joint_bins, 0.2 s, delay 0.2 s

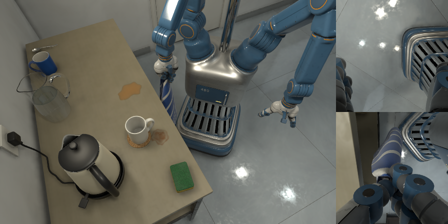R joints -80 26 -90 133 10 44 -151, 321 -207 861, -1 1 -100, -71 70 1, 0, tips 0 -3 116, 20 6 119, -20 6 119. L joints -2 21 -35 137 -19 16 77, 290 330 722, 0 0 -100, 0 -100 0, 115, tips 0 72 116, 15 -71 117, -15 -71 117. Torso joints 16. Camera 951 52 1584, -51 -22 -83, -33 94 -4

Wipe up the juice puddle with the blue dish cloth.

128 128 128 128 128 128 128 0 128 128 128 128 128 128 128 128 128 128 128 128 128 128 128 128 255 128 128 128 128 128 128 128 128 128 128
